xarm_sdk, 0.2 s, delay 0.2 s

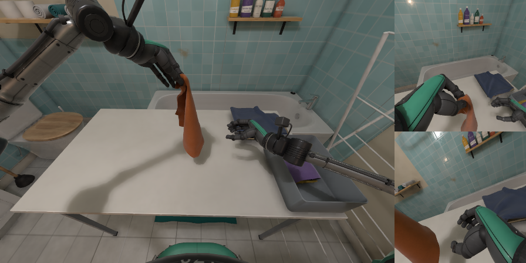R 489 -129 198, 25 87 -43, 96 -26 2, 41, tips 15 19 124, 21 75 125, 4 75 125, -12 76 122, -27 77 110. L 501 49 398, -1 -57 -82, -100 1 1, 0, tips 15 -40 125, 22 -53 127, 8 -52 125, -12 -47 122, -28 -49 110. Base. Head 0 41. Camera 110 0 573, 71 0 -70, 0 -100 0
right.set_servo_cartesian([489.1, -129.4, 198.1, 177.0, -64.2, 77.4])
right.set_gripper_position(366)
right.move_thumb(15.1, 18.8, 124.1)
right.move_index(20.7, 75.4, 125.3)
right.move_middle(4.2, 74.7, 125.1)
right.move_ring(-12.3, 76.0, 121.7)
right.move_little(-27.3, 77.5, 109.5)
left.set_servo_cartesian([501.5, 49.4, 398.2, 179.3, -34.8, -90.2])
left.set_gripper_position(0)
left.move_thumb(15.4, -40.1, 124.7)
left.move_index(21.7, -53.2, 126.5)
left.move_middle(8.4, -51.6, 125.2)
left.move_ring(-12.3, -47.4, 122.0)
left.move_little(-27.8, -48.6, 109.5)
base.move(0.0, 0.0, 0.0)
head.move(-0.1, 41.3)

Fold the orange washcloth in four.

right.set_servo_cartesian([489.3, -129.3, 197.9, 177.0, -64.2, 77.4])
right.set_gripper_position(368)
right.move_thumb(15.4, 18.3, 124.0)
right.move_index(20.7, 75.5, 125.3)
right.move_middle(4.2, 74.8, 125.1)
right.move_ring(-12.3, 76.1, 121.7)
left.set_servo_cartesian([501.5, 49.5, 398.3, 179.3, -34.8, -90.1])
left.move_thumb(21.5, -84.5, 97.6)
left.move_index(18.1, -24.6, 112.0)
left.move_middle(4.8, -38.7, 118.0)
left.move_ring(-12.3, -47.3, 122.0)
base.move(0.0, 0.1, 0.0)
